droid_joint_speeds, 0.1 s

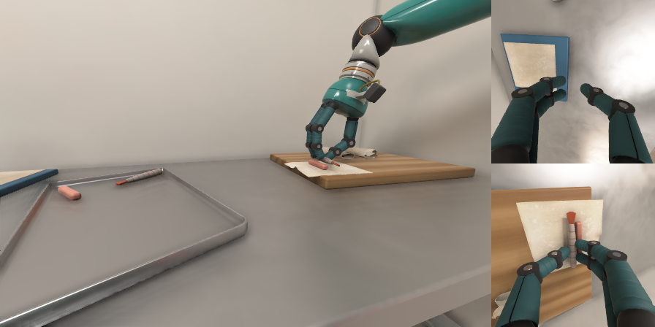R joints 121 93 -98 101 122 -66 -57, 510 -303 897, 5 35 -93, 13 92 36, 7, tips 0 -13 146, 12 11 147, -12 11 147. L joints 115 92 -79 113 97 -81 48, 507 308 936, 19 0 -98, -98 1 -19, 21, tips 0 20 145, 12 -19 146, -12 -18 147. Torso joints 382. Base. Head -18 12. Camera 184 -29 959, 93 -30 -21, -31 -95 0

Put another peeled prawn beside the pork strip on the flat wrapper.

[-0.05, -0.04, -0.01, -0.03, -0.01, 0.05, -0.02, 1.00, 0.000, 0.000, 0.000, 0.000, 0.000, 0.000, 0.000, 0.000, 0.000, 0.00, -0.01, 0.00, -0.01, 0.00, 0.00, 0.00, 0.83, 0.000, 0.000, 0.000, 0.000, 0.000, 0.000, 0.000, 0.000, 0.000, 0.000, 0.000, 0.000, 0.00, 0.00, 0.00]
